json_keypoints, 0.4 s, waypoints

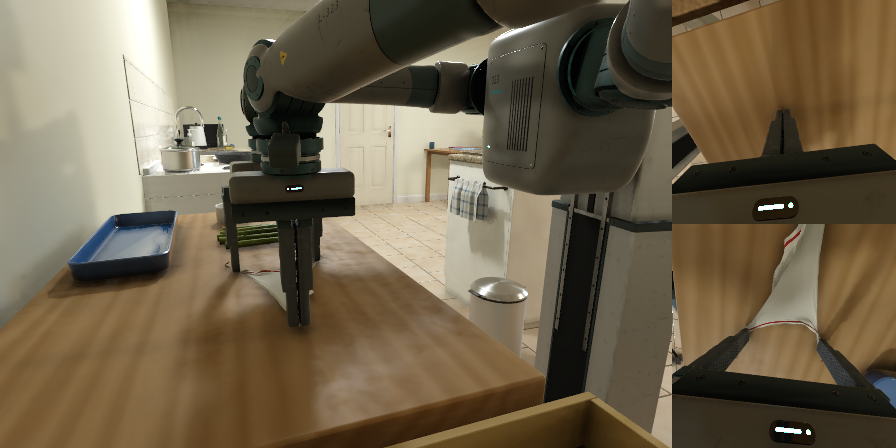R 575 85 14, 0 0 -100, 97 25 0, 127. L 541 310 21, 0 -1 -100, 100 9 0, 2. Base. Camera 539 742 235, -10 -96 -24, -99 11 -2
{"right": {"points": [574.9, 84.2, 133.5, 503.6, 66.6, 13.4, 646.3, 102.9, 13.6]}, "left": {"points": [541.7, 311.9, 140.7, 552.3, 311.4, 20.7, 530.5, 309.3, 20.8]}, "base": [0.0, 0.0, 0.000]}

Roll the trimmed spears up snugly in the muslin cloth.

{"right": {"points": [575.2, 83.3, 128.5, 503.5, 65.0, 8.7, 646.6, 101.1, 8.4]}, "left": {"points": [540.3, 314.5, 140.6, 551.4, 314.4, 20.5, 528.5, 312.3, 20.6]}}
